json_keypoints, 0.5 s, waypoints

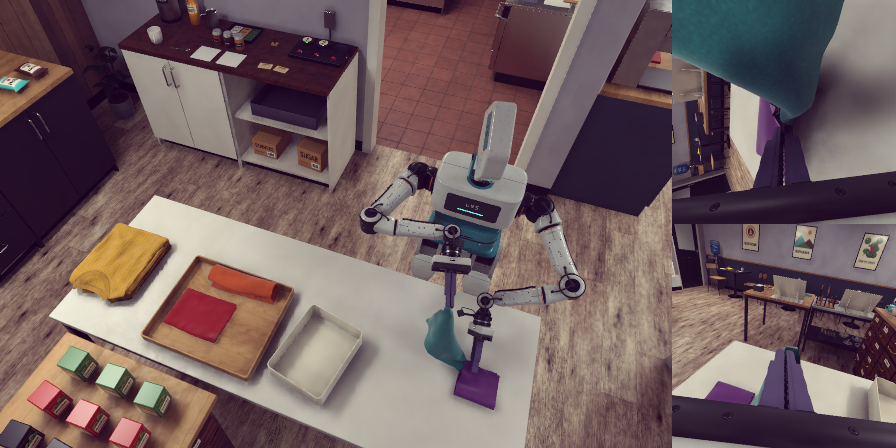R 555 26 329, 93 25 -28, 26 -97 0, 2. L 603 185 30, 81 13 -57, -51 -30 -81, 4. Base. Camera 1439 -13 1721, -59 -25 -77, -39 92 -1
{"right": {"points": [444.0, -3.6, 362.1, 552.4, 37.1, 328.6, 558.1, 15.8, 328.7]}, "left": {"points": [504.9, 169.5, 98.3, 596.5, 181.1, 20.8, 608.7, 188.2, 39.9]}, "base": [0.0, 0.0, 0.000]}

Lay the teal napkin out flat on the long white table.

{"right": {"points": [443.9, -3.5, 362.1, 552.5, 36.5, 328.7, 557.9, 16.4, 328.8]}, "left": {"points": [504.8, 169.5, 98.3, 594.2, 179.8, 17.2, 611.0, 189.6, 43.6]}}
